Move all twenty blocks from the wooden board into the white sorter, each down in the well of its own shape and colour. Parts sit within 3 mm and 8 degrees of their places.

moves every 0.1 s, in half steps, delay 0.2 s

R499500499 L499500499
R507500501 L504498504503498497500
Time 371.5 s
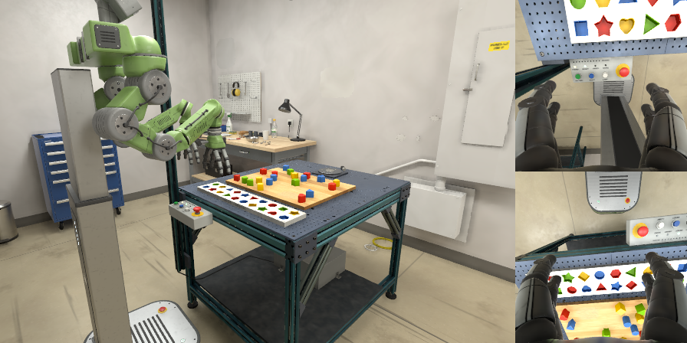C515 R454583563500600500438500579126t518426647i518574647m482574647r482426647e412548505 L411583612500600500562500421126t518574647i518426647m482426647r482574647e348548578

R522498506 L513498512508496491500
R546498509 L530494527514494481500
R573498511e517496517 L546492544525490469500t500499500i500501500m500501500r500499500e507552504
R596500503e521490516 L560482565534484458500t500494500i500506500m500506500r500494500e506558502
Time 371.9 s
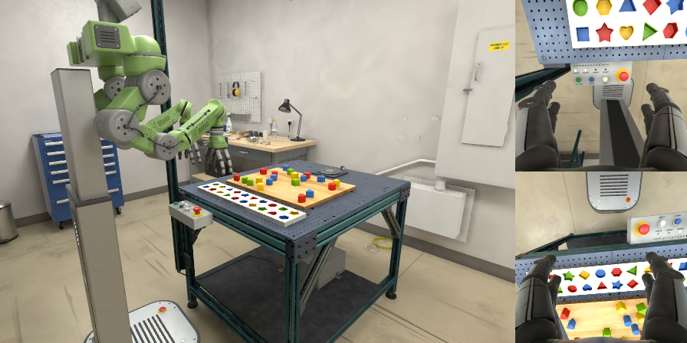C515 R459582564500600500438500579126t518426647i518574647m482574647r482426647e415547508 L414582615507600505564500423126t518574647i518426647m482426647r482574647e349553579

R611498489e524488516 L568472577541480448500t500488500i500512500m500512500r500488500e504566501
R614496471 L564458584546478445500t500489500i500511500m500511500r500489500
R608496451 L556450585548478443500t500491500i500511500m500511500r500489500
R597496434 L540444584549478445500t500494500i500511500m500511500r500489500
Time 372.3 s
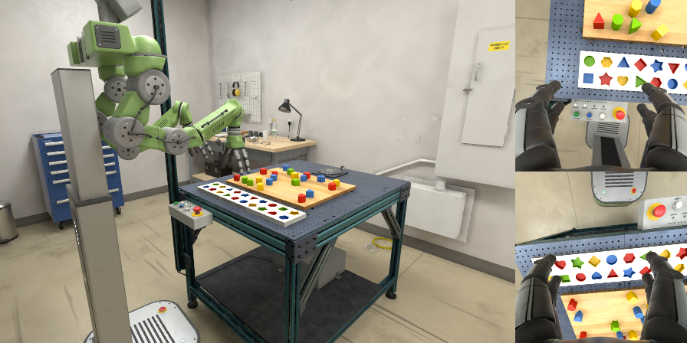C515 R481583562499600500438499579126t518426647i518574647m482574647r482426647e425543515 L429577632536587535573497432110t518563647i518437647m482437647r482563647e350565580

R583498419 L526440582551476446500t500495500i500511500m500511500r500489500
R571498408 L510444579552476447500t500495500i500511500m500511500r500489500
R561498402 L501450574557478449500t500493500i500511500m500511500r500489500
R548498404e521518479 L502462566560484451500t500492500i500511500m500511500r500489500e471514485
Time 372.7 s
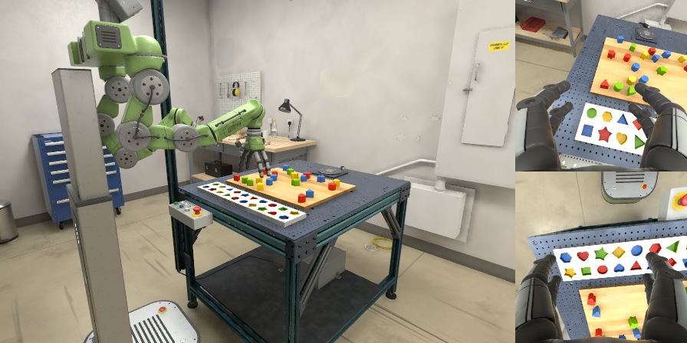C515 R499583547499600500438499579126t518426647i518574647m482574647r482426647e433541513 L436564651554551567581489443089t518555647i518450647m482450647r482550647e345573577

R533498412 L512476553563492457500t500492500i500511500m500511500r500489500
R523498432 L533496532559504467500t500491500i500512500m500512500r500488500
R512498457 L559508512551518476500t500491500i500512500m500512500r500488500
R504500477 L578520497540530488500t500492500i500511500m500511500r500489500
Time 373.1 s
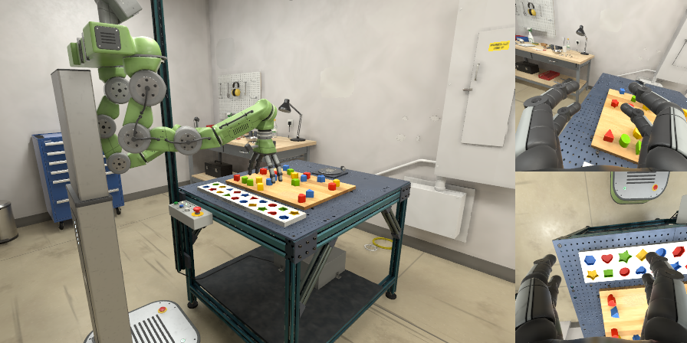C515 R508582528500600501438499579126t518426647i518574647m482574647r482426647e437543509 L440557663558501582581488443065t518545647i518464647m482464647r482536647e340578574

L588522485532538497500t500489500i500506500m500506500r500494500
L595524475527542503500t500488500i500504500m500504500r500496500
L603530466523548510500t500494499i500503499m500503499r500497499
L606534463519550517500i500501500m500501500r500499500
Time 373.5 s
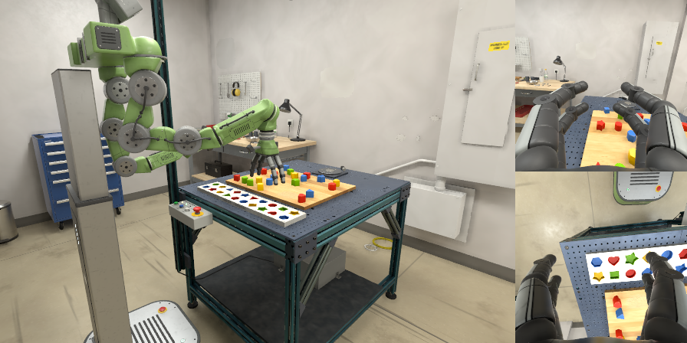C515 R508582526500600500438500579126t518426647i518574647m482574647r482426647e437542508 L459560660575480563564500423042t518532647i518473647m482473647r482527647e348582578

L603538471517548523500t500496500i500501500m500501500r500499500
L599542489512542529500t500489498i500514496m500514496r500486496
L594546517505534539500t500500501i500501500m500501500r500499500
L585554546496524550500t500500501i500497501m500497501r500503501
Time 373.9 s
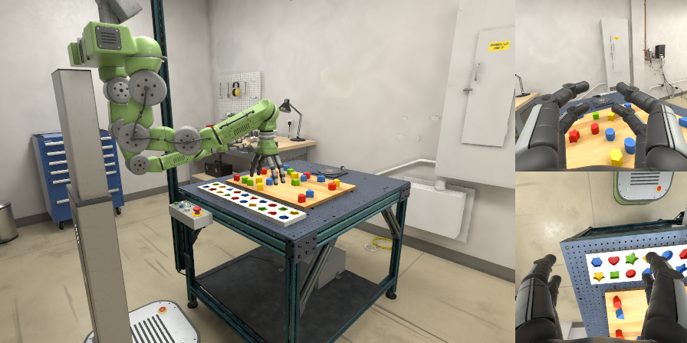C515 R508582526500600500438500579126t518426647i518574647m482574647r482426647e437542508 L479567654592484536538516409036t518527646i518475647m482475647r482525647e357581585

L564564573485510562500t500502501
L535574584478496569500
L502578579473486572500i500499500m500499500r500501500
L474578565470480573500
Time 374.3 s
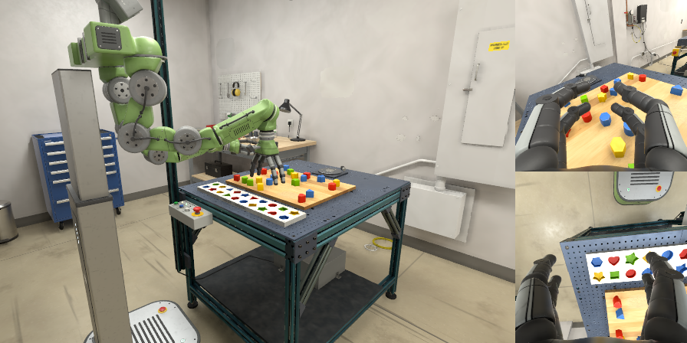C515 R508582526500600500438500579126t518426647i518574647m482574647r482426647e437543508 L496580664596520522518521404034t518525647i518476647m482476647r482524647e374573600

L452576548470478570500
L437572532469476568500
L421568513467476567500
L415558499468478563500
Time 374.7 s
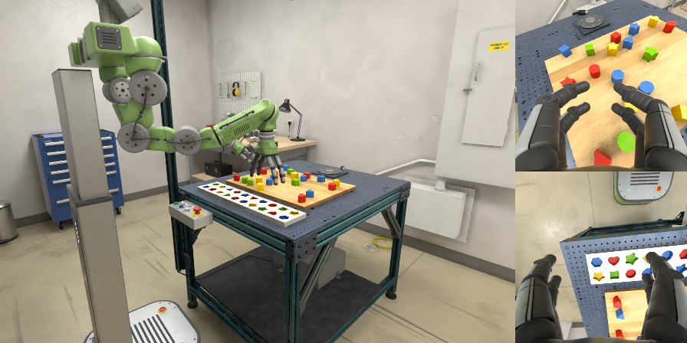C515 R508582526500600500438500579126t518426647i518574647m482574647r482426647e437542508 L490598676570567523523510403034t518525647i518475647m482475647r482525647e386560611

L417546488471480557500
L427532483476484548500
L448520483484490534500
L468510488490496520500
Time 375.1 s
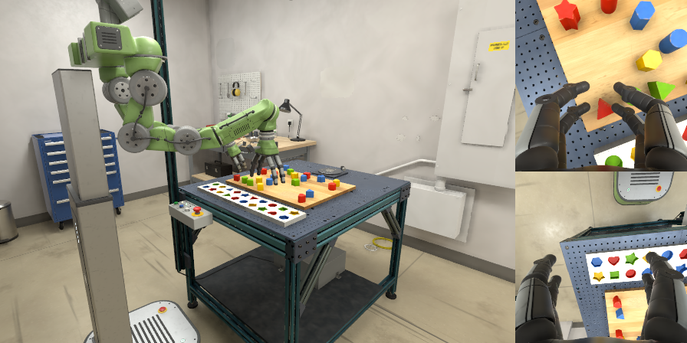C515 R508582526500600500438500579126t518426647i518574647m482574647r482426647e437542508 L470611676529595512537501407034t518525647i518475647m482475647r482525647e393549617

L485502492
L494500495499500504500
hold
L499498499
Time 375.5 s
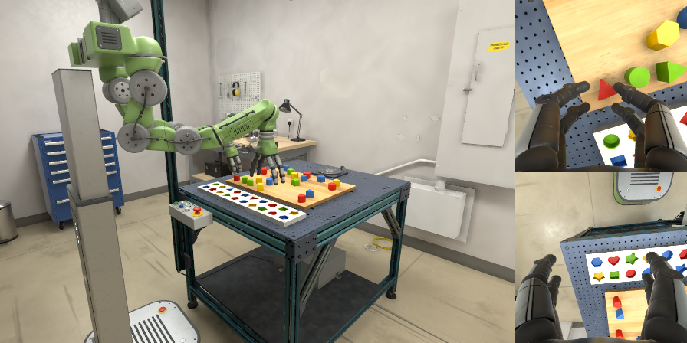C515 R508582526500600500438500579126t518426647i518574647m482574647r482426647e437542508 L466613674520598508539500408034t518525647i518475647m482475647r482525647e395547618

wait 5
R497498497 L497498497
hold
hold
L500514500499510499500
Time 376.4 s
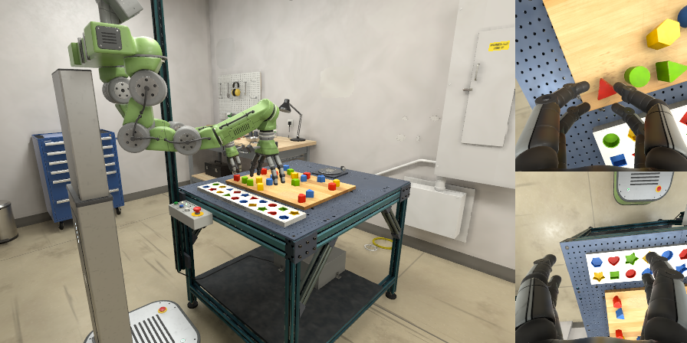C515 R508582525500600500438500579126t518426647i518574647m482574647r482426647e437542508 L466613674519598508539500408034t518525647i518475647m482475647r482525647e395547618

R497498500 L503530500499518499500
R497498500 L503534500500514500500
L500528500500508500500
L499520499
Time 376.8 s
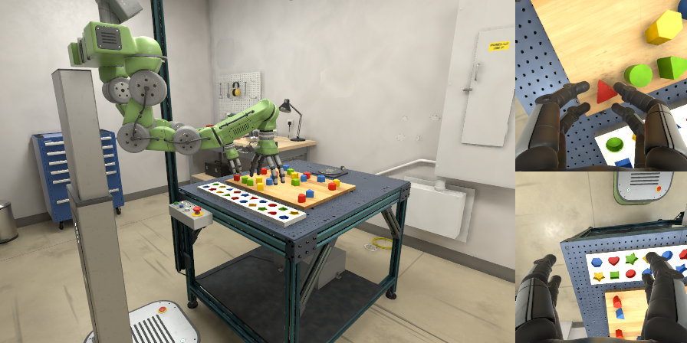C515 R508582525500600500438500579126t518426647i518574647m482574647r482426647e437542508 L466617674520598506531500405034t518525647i518475647m482475647r482525647e395547619

L499512499t500497500i500503500m500503500r500497500
L497506497t500491500i500509500m500509500r500491500
Lt500495500i500503500m500503500r500497500
Lt500495499i500508498m500508498r500492498
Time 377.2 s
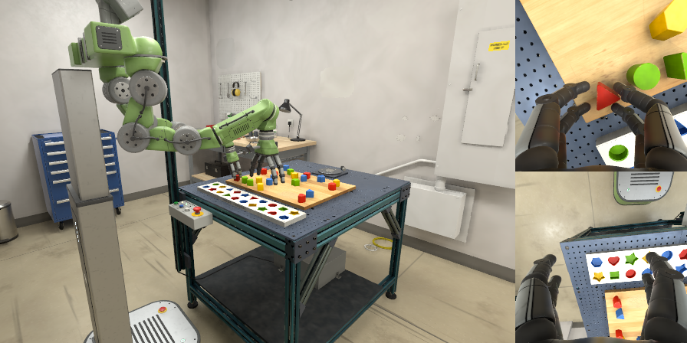C515 R508582525500600500438500579126t518426647i518574647m482574647r482426647e436542508 L467621674520598506529500404027t518521647i518478647m482478647r482522647e396547620

Lt500498500i500503500m500503500r500497500
Lt500495500i500505500m500505500r500495500
Li500503501m500503501r500496501
Lt500497499i500505499m500505499r500495499
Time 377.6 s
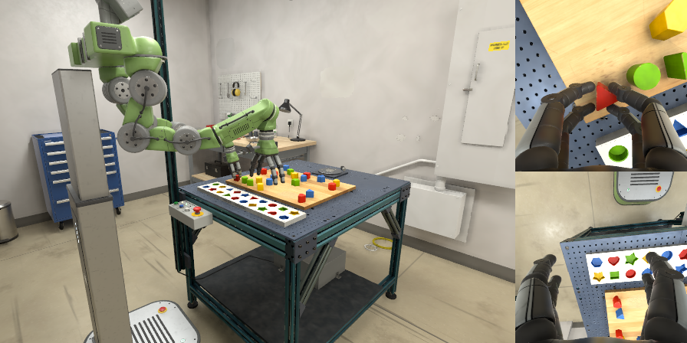C515 R508582526500600500438500579126t518426647i518574647m482574647r482426647e436542508 L467621674520598506529500404016t518516647i518484646m482484646r482516646e396548620

Lt500496498i500507497m500507497r500493497
Lt500495498i500507497m500507497r500493497
Li500506498m500506498
Li500505499r500495499
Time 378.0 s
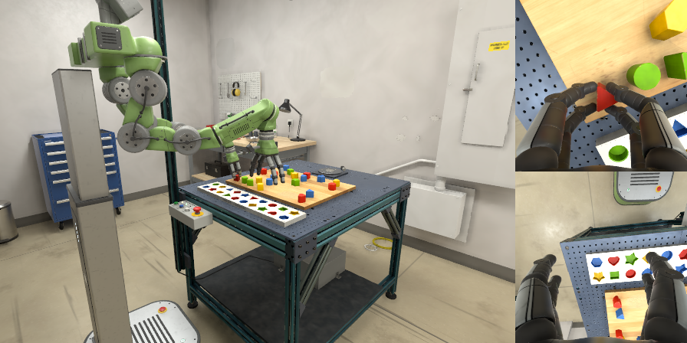C515 R508582525500600500438500579126t518426647i518574647m482574647r482426647e436542508 L467621674520598506529500404010t519513646i518488646m482487646r482512646e396548620

L499488499
L497476500
L497462500
L498456496
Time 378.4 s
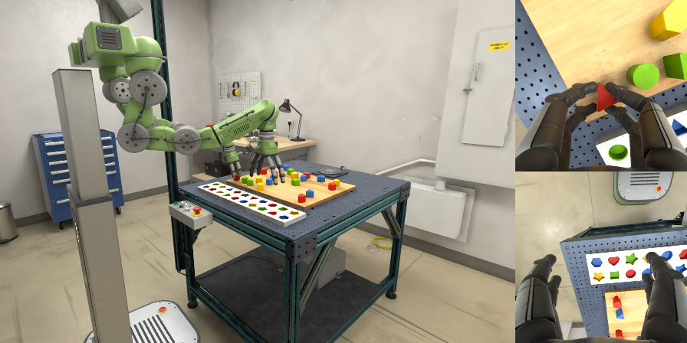C515 R508582526500600500438500579126t518426647i518574647m482574647r482426647e436542508 L467619674520598506529500404009t519513646i518488646m482487646r482512646e396547620

L502458486500506500500
L507470471500512500500
L517482445500522500500
L527494419499532501500
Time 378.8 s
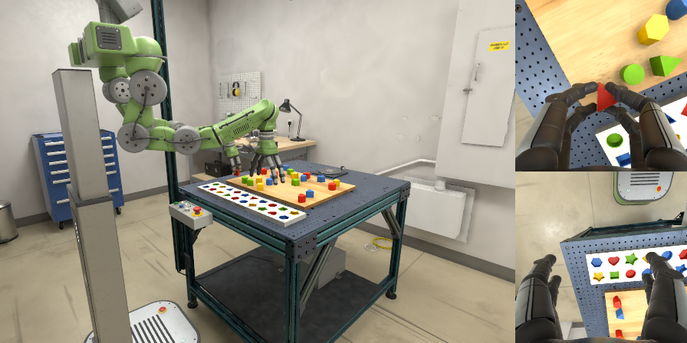C515 R508582526500600500438500579126t518426647i518574647m482574647r482426647e436542508 L468611671521598505525500403009t519513646i518488646m482487646r482512646e395546618

L535498397499542501500
L540498383500548500500
L541498376500550500500
L542498374499552499500
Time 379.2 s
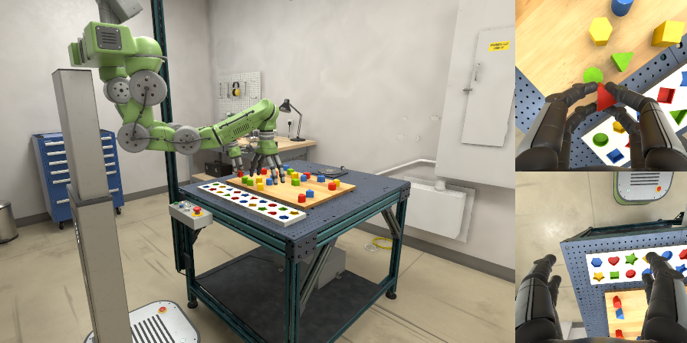C515 R508582526500600500438500579126t518426647i518574647m482574647r482426647e437542508 L475611651521598500497500400009t519513646i518488646m482487646r482512646e396549609

L543498377497552500500e525502460
Re504500501 L543500377499550501500e529502462
L544502376500550500500
L544502378499550499500
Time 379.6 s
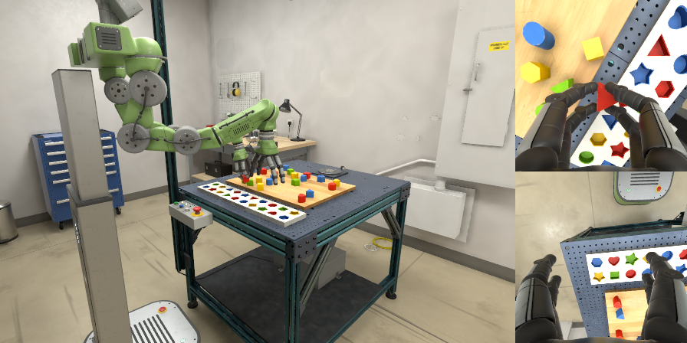C515 R508582525500600500438500579126t518426647i518574647m482574647r482426647e437542508 L483611627519598493464500407009t519513646i518488646m482487646r482512646e399550602

L536510390497546500500
L532514408499538499500
L519516437499526499500
L511512461499516499500
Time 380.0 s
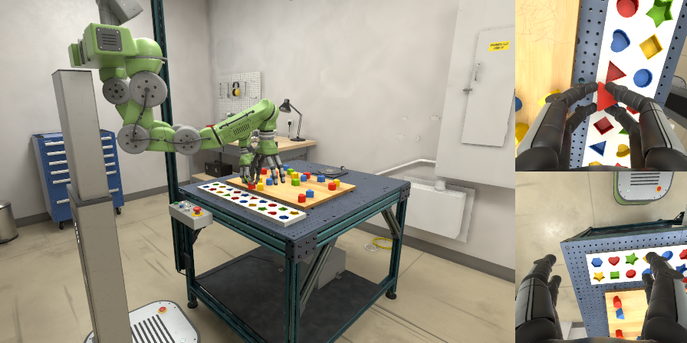C515 R508582525500600500438500579126t518426647i518574647m482574647r482426647e437542508 L492612602515598486434500425009t519513646i518488646m482488646r482512646e406548594

L502506483499508499500
hold
hold
hold
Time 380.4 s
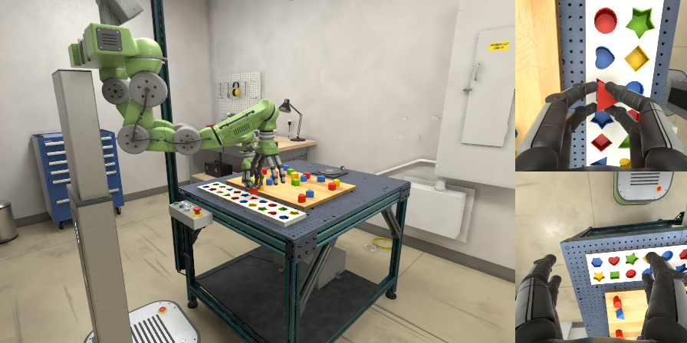C515 R508582525500600500438500579126t518426647i518574647m482574647r482426647e436542508 L495615595514598484427500432009t519513646i518488646m482488646r482512646e410547590

hold
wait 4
L496498502
hold
hold
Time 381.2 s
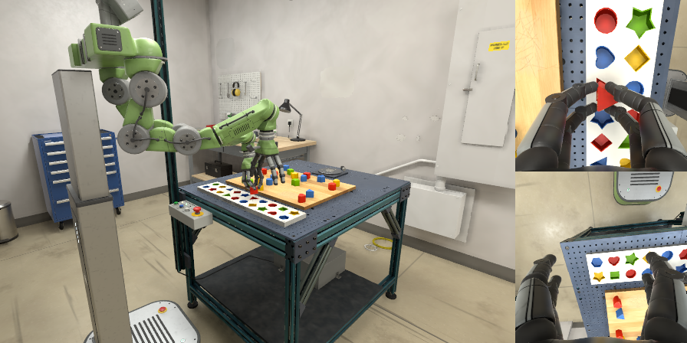C515 R508582525500600500438500579126t518426647i518574647m482574647r482426647e437542508 L495615595514598484427500432009t519513646i518488646m482488646r482512646e410547590

hold
L499508501
L499518501501498501500
L497524500
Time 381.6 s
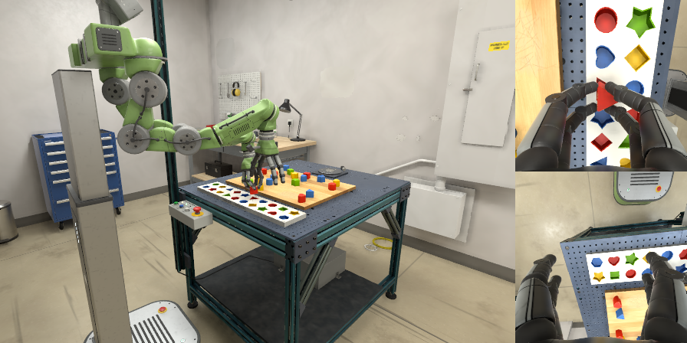C515 R508582525500600500438500579126t518426647i518574647m482574647r482426647e437542508 L495616595514598484427500432009t519513646i518488646m482488646r482512646e410547590

L497524500
L497520500
L497516500
L497516500
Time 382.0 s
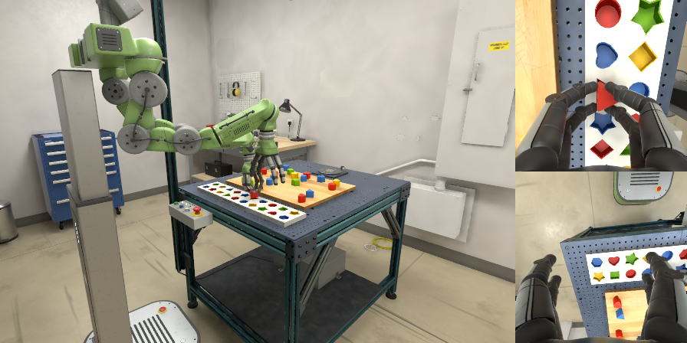C515 R508582525500600500438500579126t518426647i518574647m482574647r482426647e437542508 L495621595513598485427499431009t519513646i518488646m482488646r482512646e411548591

L497514500500500497500
L496514499
L496510496i500506498m500506498r500495498
hold
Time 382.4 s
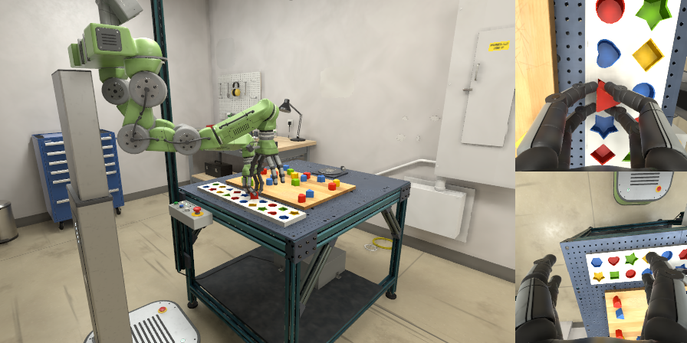C515 R508582526500600500438500579126t518426647i518574647m482574647r482426647e436542508 L495623596514598485427500431007t519511645i518488646m482487646r482512646e411548591

hold
hold
L497496495501500501500
L497488495506500503500
L497484495513498504500
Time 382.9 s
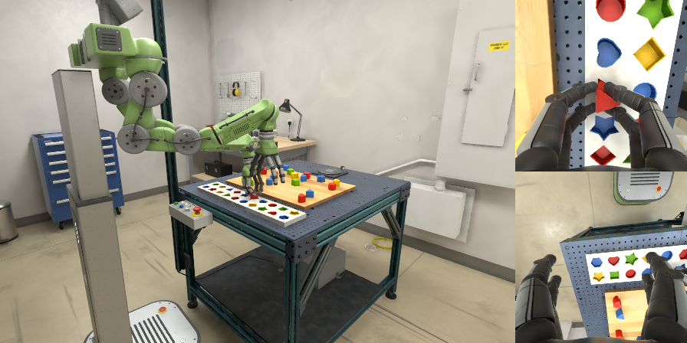C515 R508582526500600500438500579126t518426647i518574647m482574647r482426647e437542508 L495624596515598485427500431007t519511645i518488646m482487646r482511646e411549591

L497484495519498503500t499499500i500505498m500505498r500496499
L497486495521500503500
L496492496521500503500i500504498
L496494499517498502500m500503499
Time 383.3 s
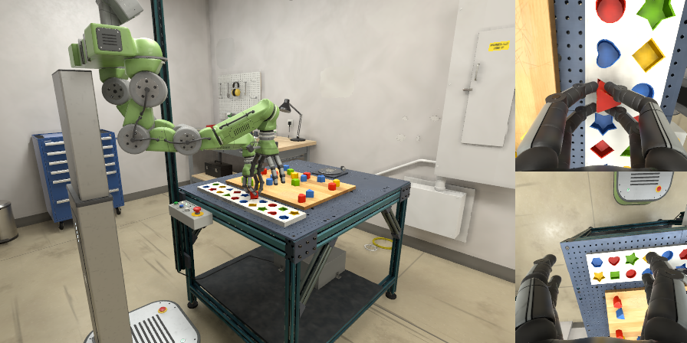C515 R508582525500600500438500579126t518426647i518574647m482574647r482426647e437542508 L495621595512599493428505431007t519512646i518488646m482488646r482512646e411548588

L497496500510500501500i500503499r500496498
L497498500504500501500
hold
L497498500
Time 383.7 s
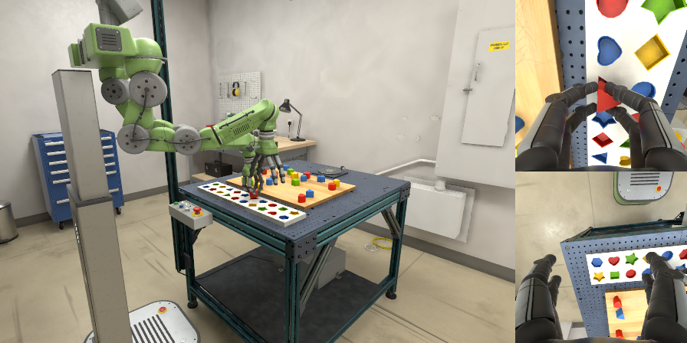C515 R508582525500600500438500579126t518426647i518574647m482574647r482426647e437542508 L495620595511599506428512432008t519512646i518488646m482488646r482512646e411548584

hold
hold
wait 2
L499500501496500504500
L500502500493500507500
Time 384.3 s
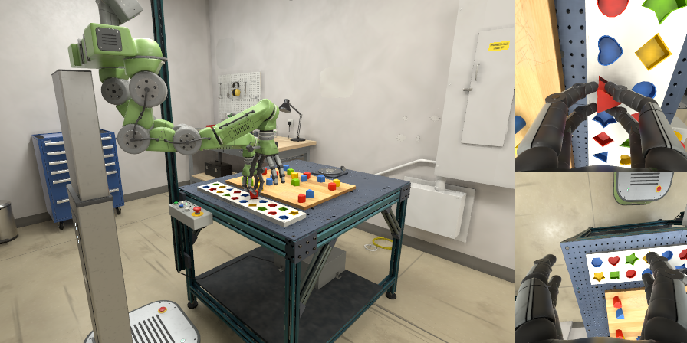C515 R508582525500600500438500579126t518426647i518574647m482574647r482426647e437542508 L495620595510599506428512432008t519512646i518488646m482488646r482512646e412548584

L500504500493500505500
L497510500
L497510500
L494512500
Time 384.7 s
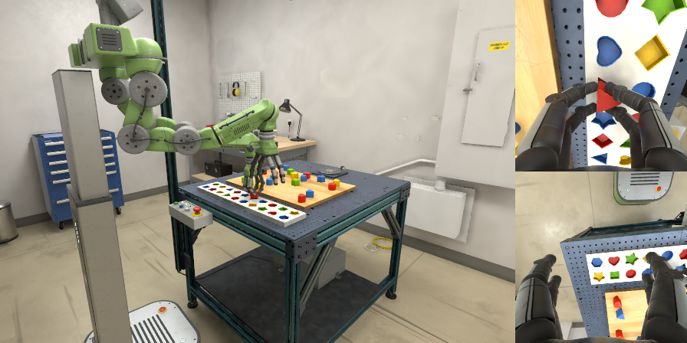C515 R508582525500600500438500579126t518426647i518574647m482574647r482426647e437542508 L495622595507600502428506431008t519512646i518488646m482488646r482512646e415545586

L497510500
L497512500
L497508500
L497506500
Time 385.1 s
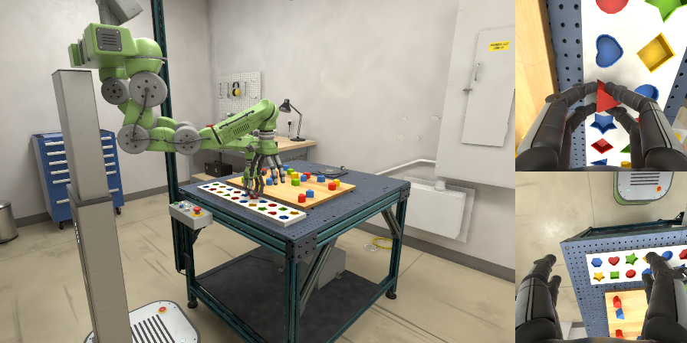C515 R508582525500600500438500579126t518426647i518574647m482574647r482426647e436542508 L495625595507600502428506431008t519512646i518488646m482488646r482512646e415545586

L497500500
Li500504498m500504499
Li500505498
Lm500505498r500496499
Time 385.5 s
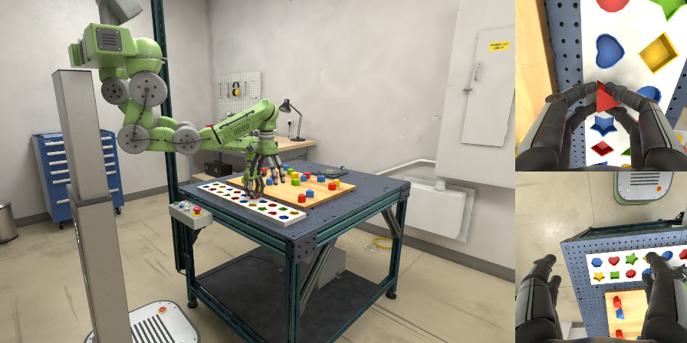C515 R508582525500600500438500579126t518426647i518574647m482574647r482426647e436542508 L495626595507600502428506431008t519512646i518488646m482488646r482512646e416545586

Lt500498499
hold
Li500503499m500503499r500497499
Lt500499500i500501500m500501500r500499500
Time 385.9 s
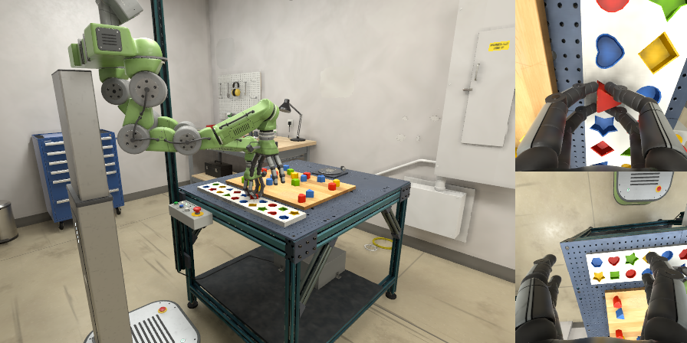C515 R508582525500600500438500579126t518426647i518574647m482574647r482426647e437542508 L495626595507600502428506431008t519512646i518488646m482488646r482512646e416545586

Lt500501500i500499500m500499500r500501500
Lt500502500i500499500m500499500r500502500
Lt499503500i500498500m500498500r500503500
Lt499503500i500498500m500498500r500504500
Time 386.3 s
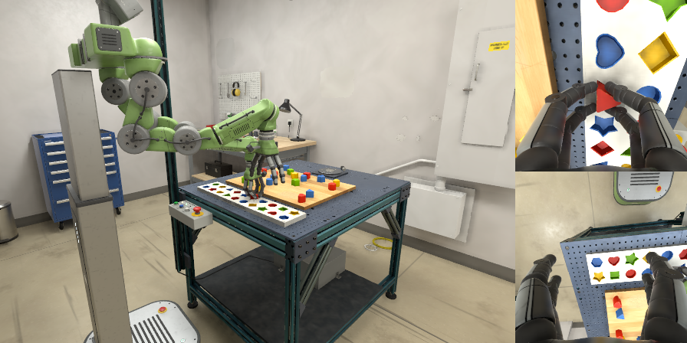C515 R508582525500600500438500579126t518426647i518574647m482574647r482426647e437542508 L495626595507600502428506431010t519513646i518487646m482487646r482513645e416545586

Lt499506500i500494500m500494500r500507501
Lt500508500i500493500m500493500r500510501
Lt500507500r500511501
Lt500503500r500510501
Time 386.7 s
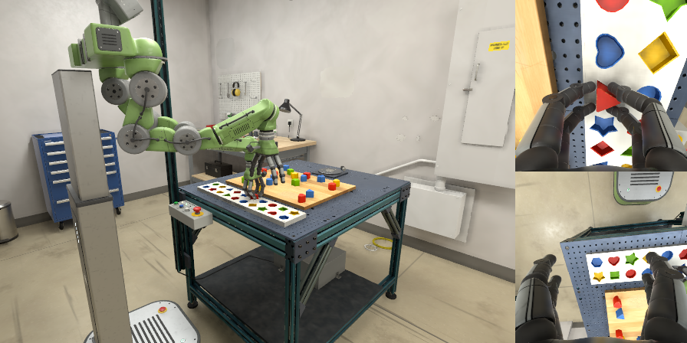C515 R508582525500600500438500579126t518426647i518574647m482574647r482426647e436542508 L495626595507600502428506431022t518520646i518482646m482482646r482517645e416545586

Lt500500501i500498500r500508502
L494490500r500507502
L494476500
L497458500500500500500r500500501
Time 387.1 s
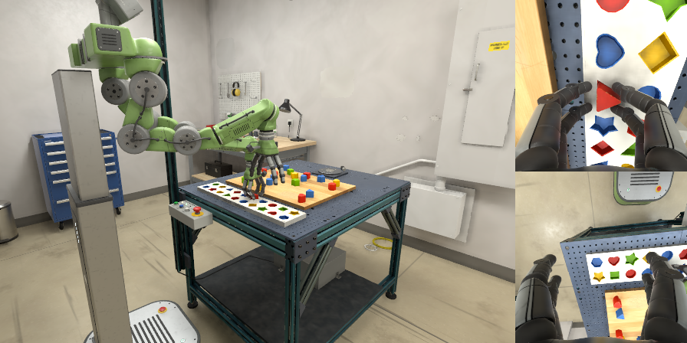C515 R508582525500600500438500579126t518426647i518574647m482574647r482426647e437542508 L495625595507600502428506431028t518522647i518478646m482479646r482526647e416545586

L497440500r500495500
L497424500r500494499
L497408500
L497396500e504468501
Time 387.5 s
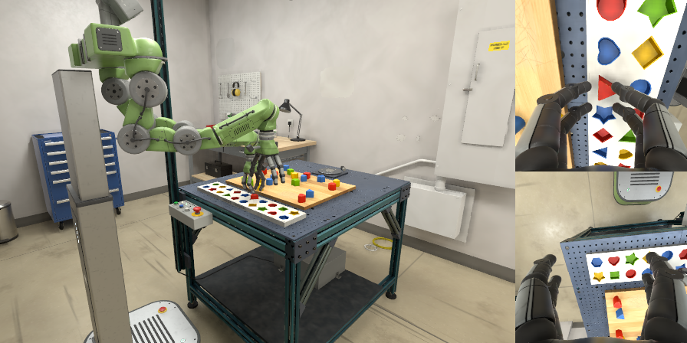C515 R508582525500600500438500579126t518426647i518574647m482574647r482426647e436542508 L495613595507600502428506431028t518522647i518478646m482479646r482524647e414543585

L497392500r500499500e506464500
L497398500e513462504
Re501502501 L497412500e511458502
L497436500
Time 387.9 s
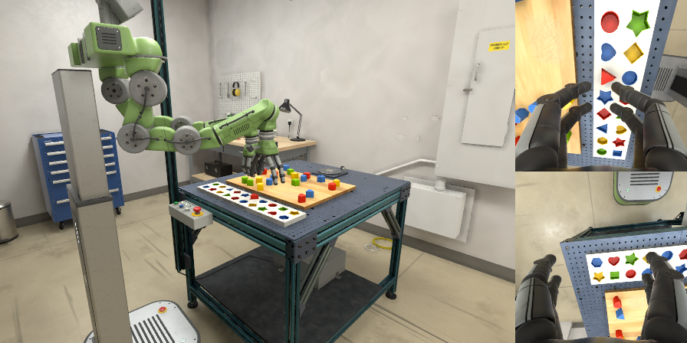C515 R508582525500600500438500579126t518426647i518574647m482574647r482426647e436542508 L495592595507600502427507432028t518522647i518478646m482479646r482522646e414537585

L497460500
L497482500
hold
hold
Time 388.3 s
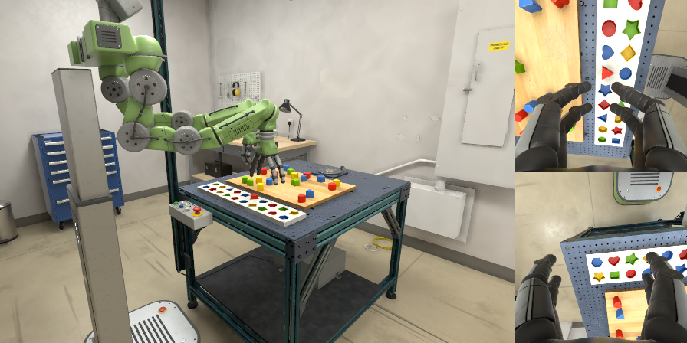C515 R508582525500600500438500579126t518426647i518574647m482574647r482426647e437542508 L495582595507600502427506431028t518522647i518478646m482479646r482522647e415532586

hold
B501498499
B504492497
B509484495
B513475492
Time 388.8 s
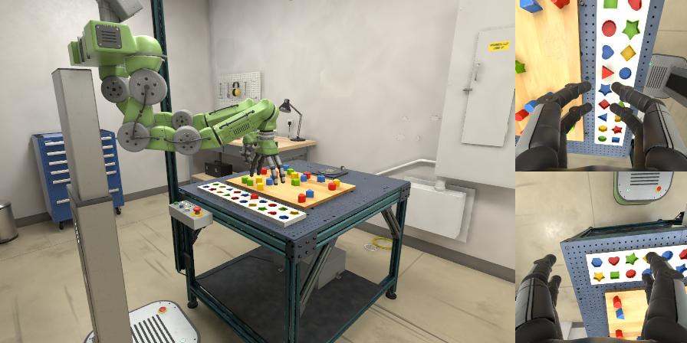C515 R509582525500600500438500579126t518426647i518574647m482574647r482426647e438542507 L495582594507600502427506432028t518522647i518478646m482479646r482522647e416531585

B517466489
B521459486
B524453485
B526448483
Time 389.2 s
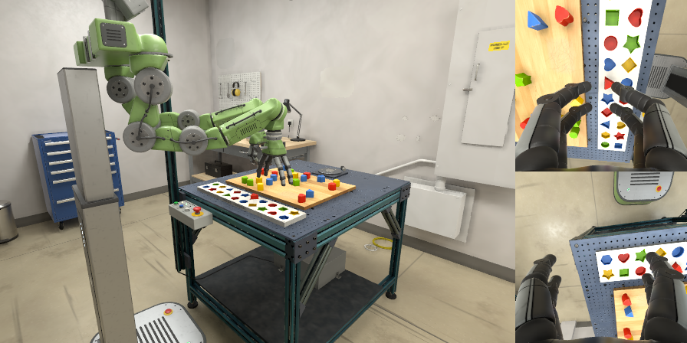C515 R518582518500600500440500580126t518426647i518574647m482574647r482426647e446542501 L506582588507600502426506433028t518522647i518478646m482479646r482522647e427531580

B528444482
B529443481
B529442481
B529443481
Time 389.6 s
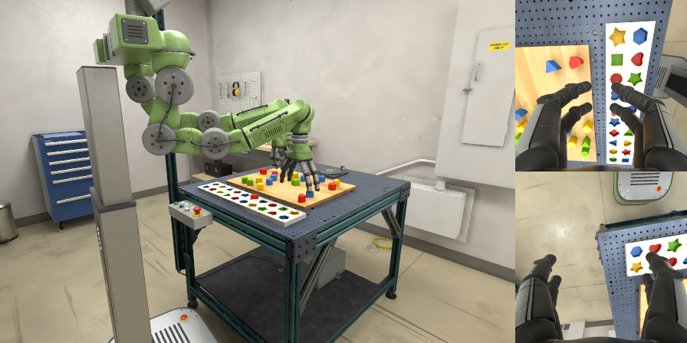C515 R543582497500600500445500583126t518426647i518574647m482574647r482426647e472542483 L535582567507600502422506437028t518522647i518478646m482479646r482522647e458531562

B528445482
B526448483
B523453484
B521459486
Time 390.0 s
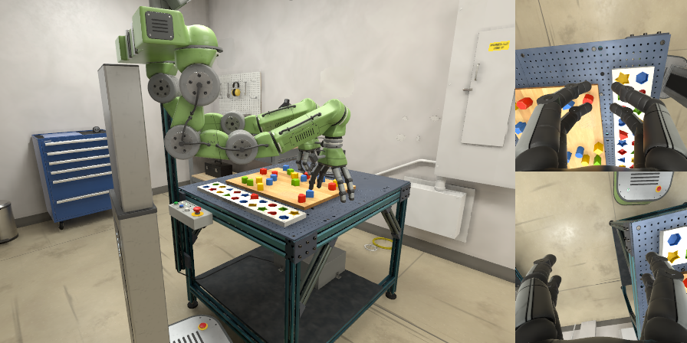C515 R565582475500600500449500586126t518426647i518574647m482574647r482426647e494542465 L562583545506600501419506442028t518522647i518478646m482479646r482522647e483532545

B517466489
B513474492
B509483494
B505492497
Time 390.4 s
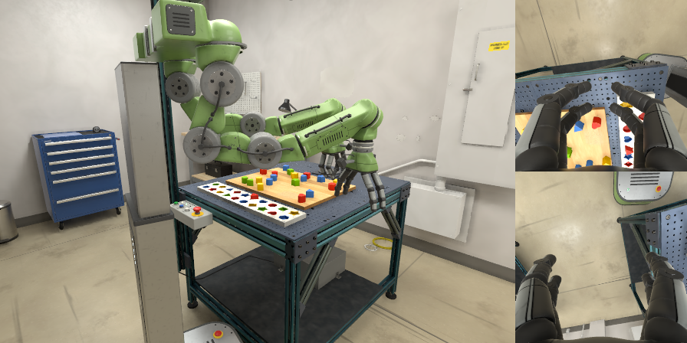C515 R579582460500600500452500588126t518426647i518574647m482574647r482426647e504542456 L577583531506600501417506445028t518522647i518478646m482479646r482522647e496532536

hold
hold
hold
hold
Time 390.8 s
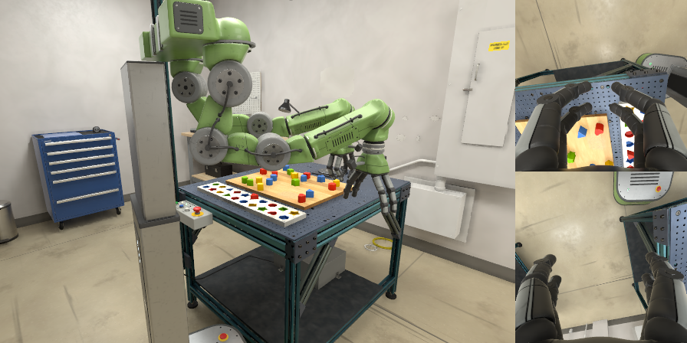C515 R583582456500600500453500588126t518426647i518574647m482574647r482426647e508542452 L582583527506600501416506446028t518522647i518478646m482479646r482522647e501532532

hold
hold
hold
hold
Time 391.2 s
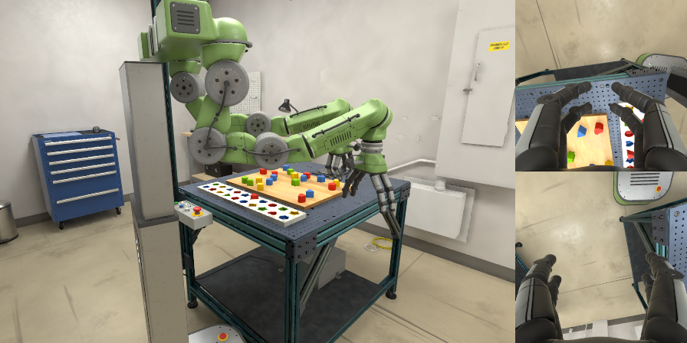C515 R582582456500600500453500588126t518426647i518574647m482574647r482426647e509542452 L582582527507600501416506446028t518522647i518478646m482479646r482522647e501531532

hold
hold
R497500501 L497500501
R498510499e504510500 L498508499e503508499
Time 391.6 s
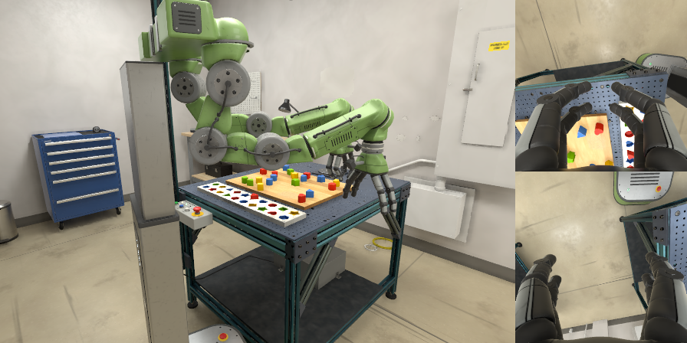C515 R582582456500600500453500588126t518426647i518574647m482574647r482426647e508542452 L582582527507600501416506446028t518522647i518478646m482479646r482522647e501532532

R498522499e503524499 L498522499e503522499
R497536501e503538499 L497538501e502536501
R496546502e502546501 L496548502e502544501
R496552502e502552501 L496552502e502550501
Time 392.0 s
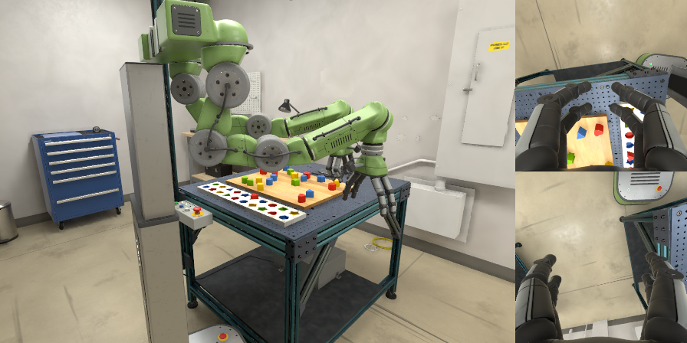C515 R582585456500600500453500588126t518426647i518574647m482574647r482426647e508545452 L582585527507600501416506446028t518522647i518478646m482479646r482522647e501534532

R497550501e503550499 L496550502e502548501
R497542501e503544499 L496542500e502542501
R497538501e503542499 L496538500e502540501
R497536501e503540499 L497536501e503540499
